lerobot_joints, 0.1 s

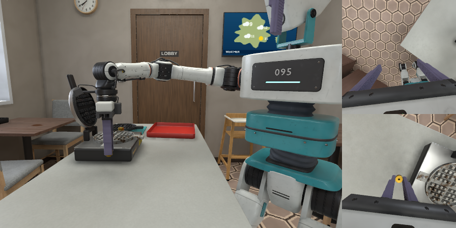R joints 100 46 -107 64 -79 84 -131, 571 -378 71, 1 1 -100, -52 -85 -1, 26. L joints 130 21 -95 62 -60 115 -134, 475 157 387, 0 0 -100, 0 -100 0, 128. Torso joints 333. Base. Camera 829 217 290, -67 -73 -15, -74 67 1
{"right_j1.pos": 100.3, "right_j2.pos": 45.6, "right_j3.pos": -106.6, "right_j4.pos": 64.3, "right_j5.pos": -79.2, "right_j6.pos": 84.5, "right_j7.pos": -131.3, "right_grip.pos": 20, "left_j1.pos": 130.4, "left_j2.pos": 21.5, "left_j3.pos": -95.2, "left_j4.pos": 62.1, "left_j5.pos": -59.9, "left_j6.pos": 115.4, "left_j7.pos": -134.2, "left_grip.pos": 100, "t1.pos": 332.9, "forward.pos": 0.0, "left.pos": 0.0, "turn_left.pos": 0.0}

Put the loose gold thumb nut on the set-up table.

{"right_j1.pos": 99.0, "right_j2.pos": 45.3, "right_j3.pos": -106.8, "right_j4.pos": 64.3, "right_j5.pos": -79.6, "right_j6.pos": 83.1, "right_j7.pos": -129.0, "right_grip.pos": 0, "left_j1.pos": 130.4, "left_j2.pos": 21.5, "left_j3.pos": -95.2, "left_j4.pos": 62.1, "left_j5.pos": -59.8, "left_j6.pos": 115.4, "left_j7.pos": -134.1, "left_grip.pos": 100, "t1.pos": 332.9, "forward.pos": 0.0, "left.pos": 0.0, "turn_left.pos": 0.0}
